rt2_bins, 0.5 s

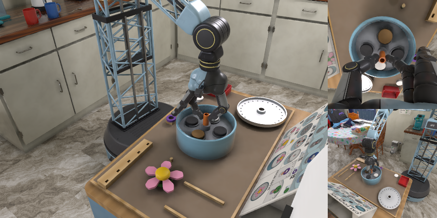R 758 -349 124, 0 -1 -100, -96 -27 0, 13, tips 0 -19 175, 30 103 173, 0 17 178, -30 95 176. Camera 1179 -950 666, -59 57 -58, 71 70 -4

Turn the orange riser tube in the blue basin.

0 128 129 128 128 128 101 254 128 128 128 128 128 128 128 128 128 128 128 128
